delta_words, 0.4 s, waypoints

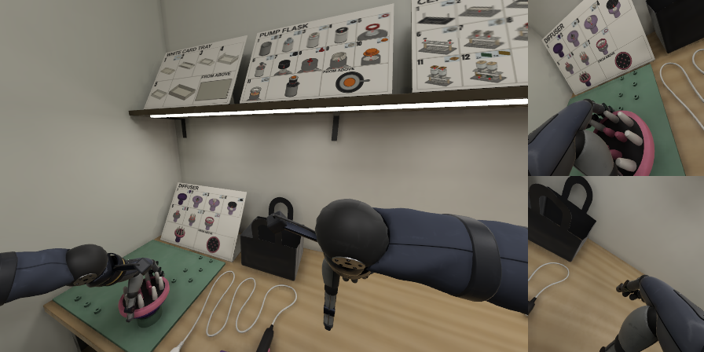R 138 305 274, 0 100 0, 53 0 85, 96, tips 15 -12 123, 21 106 124, 4 106 125, -13 107 122, -28 104 102. L -329 443 402, 4 100 3, -1 3 -100, 96, tips 15 19 120, 21 -109 123, 4 -110 124, -13 -106 122, -28 -101 104. Base. Head 32 15. Camera 540, 0 25 97, 100 0 0

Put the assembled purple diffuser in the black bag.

R away 1 L up 2 away 1 tipaway 0t498491502i498509503m500504501r501504500l500500500 B500500500 E499499
